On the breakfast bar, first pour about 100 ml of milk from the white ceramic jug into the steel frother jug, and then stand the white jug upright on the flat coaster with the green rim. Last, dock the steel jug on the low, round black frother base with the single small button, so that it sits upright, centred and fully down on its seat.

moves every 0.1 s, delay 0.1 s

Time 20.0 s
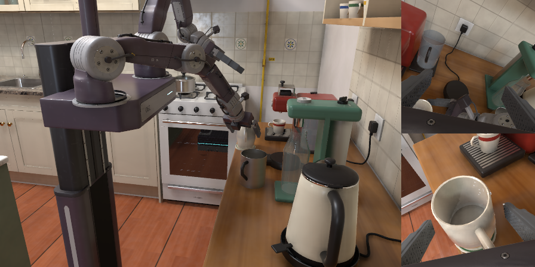C520 R547616569536570562586500449109e487523496 L538549562578550462471474408110e468458563

R485472464499502501500
R485474456499503501500
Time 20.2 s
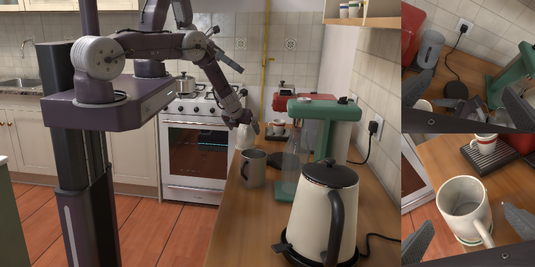C520 R545611563536570561586500449109e488512494 L538549562578550462471474408110e468458563

R486478450498505502500 L499500497501501500500
R490484446498506502500 L500503493501502500500
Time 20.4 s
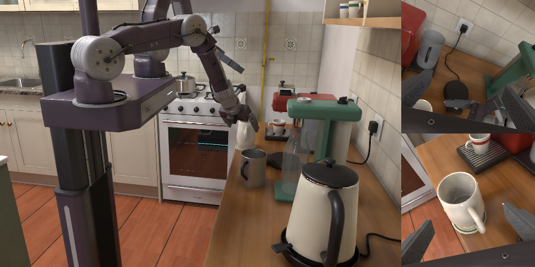C520 R542606554538571560584500446109e488502490 L538549562578550462471474408110e468458563

R492489444498506502500 L503509487503504501500
R493491443498507503500 L505516480504508502500
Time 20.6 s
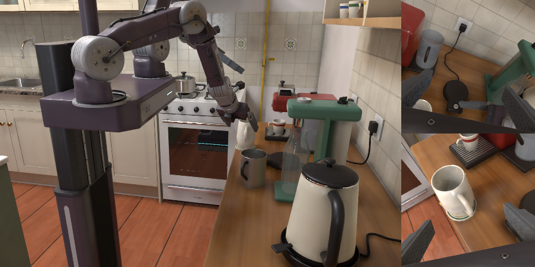C520 R540602542540572557582500442109e488496485 L538550560577551461469475408110e470458564

R493491444498507503500 L507522472506511502500
R493492444498507502500 L509527466508514502500
